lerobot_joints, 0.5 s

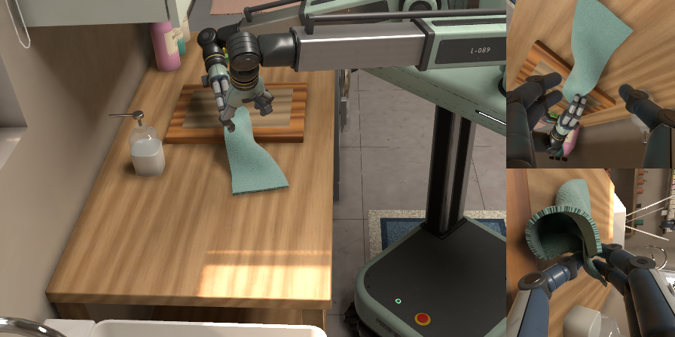R joints 48 77 151 61 -102 -106, 531 -397 103, 43 80 -41, 27 32 91, 3, tips 0 -13 146, 12 8 147, -12 6 147. L joints -27 99 245 25 -99 -153, 595 -219 211, -20 -36 -91, 98 -9 -18, 66, tips 0 42 146, 12 -41 146, -12 -41 146. Torso joints 701. Camera 1302 800 1051, -45 -64 -62, -77 63 -9
{"right_j1.pos": 48.4, "right_j2.pos": 77.4, "right_j3.pos": 151.2, "right_j4.pos": 61.1, "right_j5.pos": -102.4, "right_j6.pos": -105.9, "right_grip.pos": 3, "right_thumb_x.pos": 0.0, "right_thumb_y.pos": -13.2, "right_thumb_z.pos": 145.8, "right_index_x.pos": 11.5, "right_index_y.pos": 7.6, "right_index_z.pos": 147.2, "right_middle_x.pos": -11.5, "right_middle_y.pos": 6.5, "right_middle_z.pos": 147.2, "left_j1.pos": -26.6, "left_j2.pos": 99.0, "left_j3.pos": 245.1, "left_j4.pos": 24.7, "left_j5.pos": -99.0, "left_j6.pos": -152.8, "left_grip.pos": 52, "left_thumb_x.pos": 0.0, "left_thumb_y.pos": 42.0, "left_thumb_z.pos": 145.8, "left_index_x.pos": 11.5, "left_index_y.pos": -40.9, "left_index_z.pos": 146.5, "left_middle_x.pos": -11.5, "left_middle_y.pos": -41.3, "left_middle_z.pos": 146.1, "t1.pos": 700.8}

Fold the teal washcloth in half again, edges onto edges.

{"right_j1.pos": 48.3, "right_j2.pos": 77.2, "right_j3.pos": 151.4, "right_j4.pos": 61.1, "right_j5.pos": -102.3, "right_j6.pos": -106.0, "right_grip.pos": 0, "right_thumb_x.pos": 0.0, "right_thumb_y.pos": -2.1, "right_thumb_z.pos": 141.3, "right_index_x.pos": 11.5, "right_index_y.pos": -0.6, "right_index_z.pos": 144.0, "right_middle_x.pos": -11.5, "right_middle_y.pos": -1.9, "right_middle_z.pos": 143.6, "left_j1.pos": -26.5, "left_j2.pos": 98.8, "left_j3.pos": 243.5, "left_j4.pos": 24.9, "left_j5.pos": -98.5, "left_j6.pos": -152.8, "left_grip.pos": 52, "left_thumb_x.pos": 0.0, "left_thumb_y.pos": 41.2, "left_thumb_z.pos": 145.3, "left_index_x.pos": 11.5, "left_index_y.pos": -41.1, "left_index_z.pos": 146.1, "left_middle_x.pos": -11.5, "left_middle_y.pos": -41.4, "left_middle_z.pos": 146.1, "t1.pos": 710.3}
